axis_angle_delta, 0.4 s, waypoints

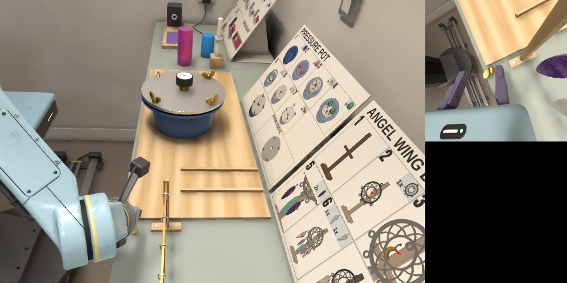R 490 -327 62, 20 71 -68, 96 -26 0, 52. Base. Camera 565 -737 549, 11 79 -60, 99 -8 8

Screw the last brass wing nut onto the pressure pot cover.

position: 0.3 -0.3 -4.9; rotation: 0.65 0.10 -0.75 0.7
base: 0.0 0.0 0.0
